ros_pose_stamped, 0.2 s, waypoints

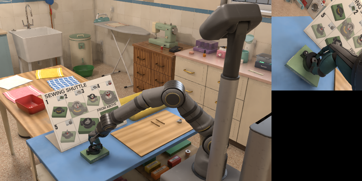R 501 305 43, 0 0 -100, 100 1 0, 8, tips 15 24 91, 15 52 92, 5 37 55. Base. Camera -454 842 833, 70 -58 -41, -64 -77 0
pose: {position: {x: 0.5009, y: 0.3048, z: 0.0431}, orientation: {x: -0.704, y: -0.710, z: -0.002, w: 0.001}}
gripper: {position: 0.0075}
thumb: {thumb_x: 0.0150, thumb_y: 0.0241, thumb_z: 0.0907}
index: {index_x: 0.0154, index_y: 0.0516, index_z: 0.0920}
middle: {middle_x: 0.0053, middle_y: 0.0370, middle_z: 0.0546}
base: {forward: 0.0000, left: 0.0000, turn_left: 0.000}

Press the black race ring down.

pose: {position: {x: 0.5007, y: 0.3045, z: 0.0414}, orientation: {x: -0.708, y: -0.706, z: 0.000, w: 0.002}}
gripper: {position: 0.0000}
thumb: {thumb_x: 0.0150, thumb_y: 0.0276, thumb_z: 0.0887}
index: {index_x: 0.0159, index_y: 0.0486, index_z: 0.0908}
middle: {middle_x: 0.0053, middle_y: 0.0370, middle_z: 0.0552}
base: {forward: 0.0002, left: -0.0007, turn_left: -0.001}
